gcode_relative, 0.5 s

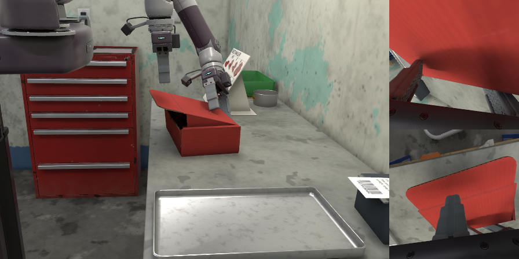R 333 -14 182, 7 -3 -100, 15 99 -2, 0. L 500 -1 78, 0 -68 -73, 60 59 -55, 94. Base. Camera 177 -943 358, 24 92 -32, 97 -24 3

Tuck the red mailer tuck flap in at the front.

T1 G91 G1 X-7.7 Y12.0 Z-1.0 A-0.2 B-0.9 C6.5 S0.0
T2 G91 G1 X0.0 Y0.0 Z0.0 A0.0 B0.0 C0.0 S93.6
